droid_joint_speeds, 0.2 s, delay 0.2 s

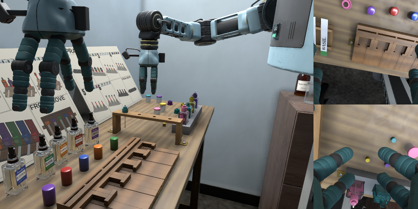R joints 71 44 -74 102 -102 96 -39, 473 -171 138, -1 -1 -100, 8 -100 0, 28, tips 19 -22 131, 19 22 130, -19 22 131, -19 -22 131. L joints 89 50 -81 83 -92 98 -56, 539 284 219, 0 0 -100, 0 -100 0, 112, tips 19 66 131, 19 -66 131, -19 -66 131, -19 66 131. Torso joints 691. Base. Camera 349 613 301, 11 -96 -27, -99 -13 4

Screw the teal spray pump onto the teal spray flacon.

[0.15, -0.46, -0.13, -0.55, 0.02, -0.09, -1.83, 0.74, 0.000, 0.000, 0.000, 0.000, 0.000, 0.000, 0.000, 0.000, 0.000, 0.000, 0.000, 0.000, 0.00, 0.00, 0.00, 0.00, 0.00, 0.00, 0.00, 0.00, 0.000, 0.000, 0.000, 0.000, 0.000, 0.000, 0.000, 0.000, 0.000, 0.000, 0.000, 0.000, 0.000, 0.000, 0.000, 0.00]
